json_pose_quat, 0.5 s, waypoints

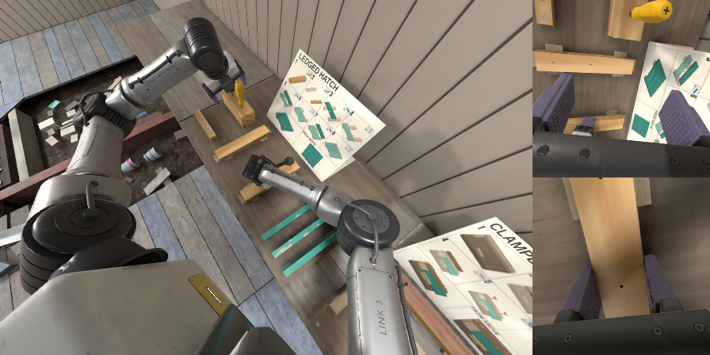R 417 197 54, 34 -9 -94, -27 -96 0, 48. L 482 442 302, 32 15 -93, 92 -29 27, 94. Base. Head 41 68. Camera 203 38 718, 28 25 -93, 66 -75 0
{"right": {"position": [0.417, 0.197, 0.054], "rotation": [0.024, 0.975, -0.134, 0.177], "gripper": 0.048}, "left": {"position": [0.482, 0.442, 0.302], "rotation": [0.037, 0.783, 0.596, 0.176], "gripper": 0.094}, "base": [0.000, 0.000, 0.000], "head": [0.719, 1.183]}

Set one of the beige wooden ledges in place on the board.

{"right": {"position": [0.416, 0.197, 0.047], "gripper": 0.066}}
